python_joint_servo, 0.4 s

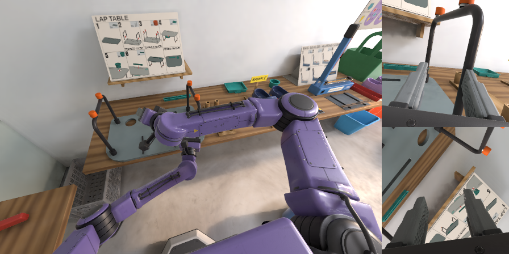R joints 101 31 84 118 11 74 -70, 559 33 263, 85 36 -39, 1 73 68, 50. L joints 43 2 101 79 -83 63 87, 578 -157 120, 91 -35 23, -37 -93 1, 50. Torso joints 706. Base. Head -16 47. Camera 127 -22 621, 66 -19 -73, -28 -96 0
right.servo_j([1.759, 0.549, 1.469, 2.059, 0.191, 1.300, -1.216])
right.gripper.move(0.050)
left.servo_j([0.748, 0.042, 1.757, 1.373, -1.450, 1.096, 1.519])
left.gripper.move(0.050)
torso.move(0.706)
base.move(0.000, 0.000, 0.000)
head.move(-0.281, 0.819)

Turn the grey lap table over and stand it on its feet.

right.servo_j([1.680, 0.201, 1.281, 1.752, -0.194, 1.071, -1.358])
left.servo_j([0.762, -0.047, 1.696, 1.223, -1.609, 1.135, 1.671])
torso.move(0.705)
